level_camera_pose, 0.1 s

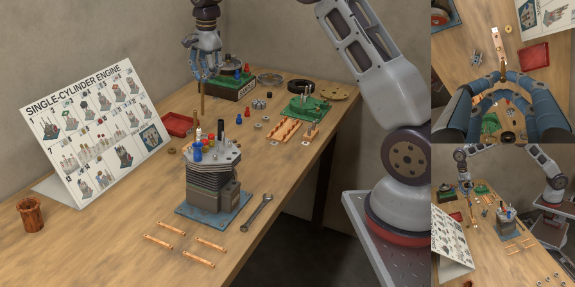R -29 528 1272, -1 100 0, -71 -1 70, 5, tips 19 -10 146, 18 11 146, -18 5 145, -18 -5 145. Base. Camera 761, 0 52 86, 100 0 0
R493632568499600500429499570005t500500500i500500500m500500500r500500500 B500500500

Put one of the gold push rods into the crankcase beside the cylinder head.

R494618563499600500429499570000t500516492i500477488m500479488r500522487
